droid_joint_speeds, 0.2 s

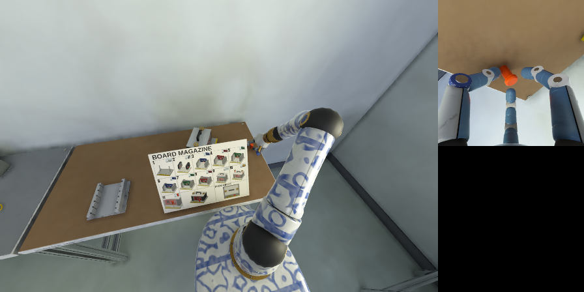R joints 50 49 19 98 41 24 -98, 584 -227 883, 51 23 -83, 76 33 56, 38, tips 0 -27 146, 23 14 146, -23 13 147. Torso joints 573. Base. Camera 16 132 1595, 64 -16 -75, -24 -97 0

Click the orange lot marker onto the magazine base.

[0.00, 0.01, 0.00, 0.00, 0.00, -0.01, 0.00, 0.73, 0.000, 0.005, 0.000, -0.005, -0.003, -0.001, 0.006, -0.003, 0.000, 0.000, 0.000, 0.000, 0.00]
